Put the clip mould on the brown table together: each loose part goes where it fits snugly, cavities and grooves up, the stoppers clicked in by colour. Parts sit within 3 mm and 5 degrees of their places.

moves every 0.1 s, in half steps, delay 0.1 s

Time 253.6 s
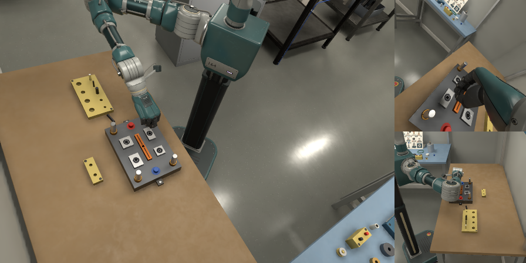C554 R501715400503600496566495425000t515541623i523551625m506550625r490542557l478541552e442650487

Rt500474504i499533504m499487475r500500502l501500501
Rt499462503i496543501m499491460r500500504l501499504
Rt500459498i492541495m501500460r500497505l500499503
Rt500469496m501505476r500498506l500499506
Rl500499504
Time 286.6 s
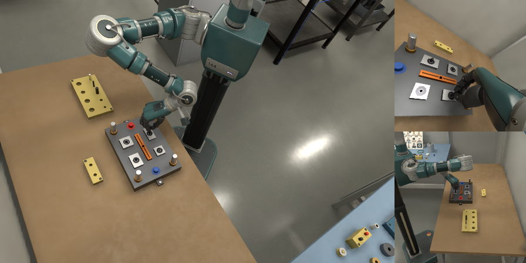C554 R503722400494600500402494481001t514539624i523554625m506556625r490542558l478541552e460642424

hold
hold
hold
R502486501
R502474501
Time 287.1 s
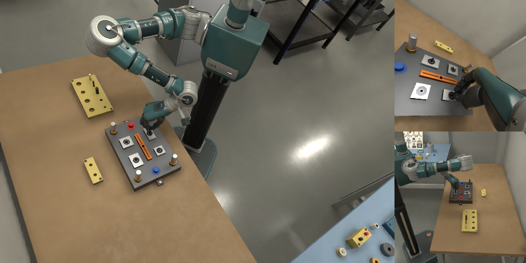C554 R503722399494600500402494481001t514539624i523554625m506556625r490542558l478541552e460642424

R502466501
R503468503
R504480501
hold
R502500501
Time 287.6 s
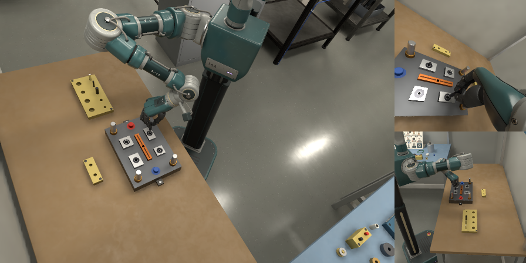C554 R503716400494600500402494481001t514539624i523554625m506556625r490542558l478541552e460638426

hold
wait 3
R504502501
R504506501
R504510500
R504510500
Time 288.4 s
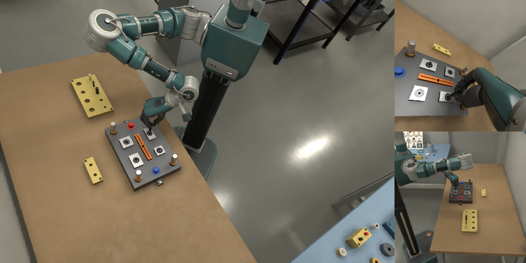C554 R503717400494600500402494481001t514539624i523554625m506556625r490542558l478541552e460639426

R504510501501500503500
R504510501
R504510501
R504510501
R504512501
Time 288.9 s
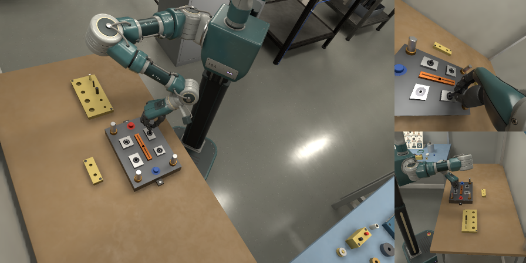C554 R503720400493600501402493481001t514539624i523554625m506556625r490542558l478541552e460641424

R502512501
R502510501
R501506503
R500506504
R499506504e497494503
